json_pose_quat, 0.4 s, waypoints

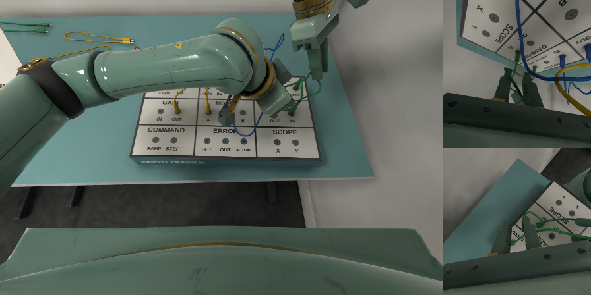R 517 -224 168, -39 -40 -83, -79 61 8, 22. L 449 -135 153, 28 -60 -75, 91 42 0, 21. Base. Head 0 66. Camera 177 0 503, 40 0 -91, 0 -100 0
{"right": {"position": [0.517, -0.224, 0.168], "rotation": [0.277, 0.429, -0.855, 0.093], "gripper": 0.022}, "left": {"position": [0.449, -0.135, 0.153], "rotation": [0.295, 0.506, 0.789, -0.188], "gripper": 0.021}, "base": [0.000, 0.000, 0.000], "head": [0.001, 1.154]}

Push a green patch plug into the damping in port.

{"right": {"position": [0.517, -0.218, 0.183], "rotation": [0.247, 0.443, -0.854, 0.117], "gripper": 0.030}, "left": {"position": [0.445, -0.127, 0.166], "rotation": [0.291, 0.512, 0.786, -0.189], "gripper": 0.034}}
